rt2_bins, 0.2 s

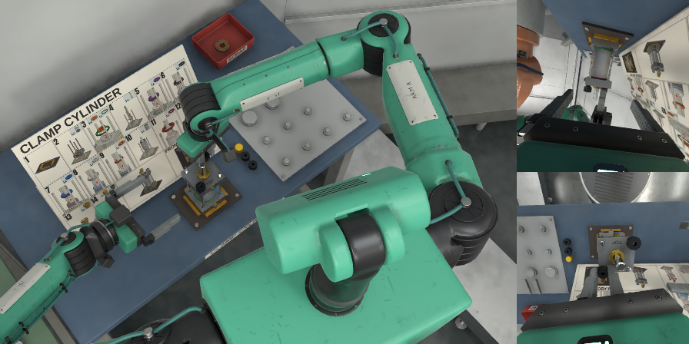R 512 -3 149, 0 0 -100, -36 93 0, 20. L 464 134 137, 26 -94 -21, 96 26 0, 110. Base. Camera -90 230 1436, 36 -22 -91, -46 -89 4

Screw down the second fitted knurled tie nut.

0 127 128 128 128 128 98 216 128 128 128 128 128 128 1 128 128 128
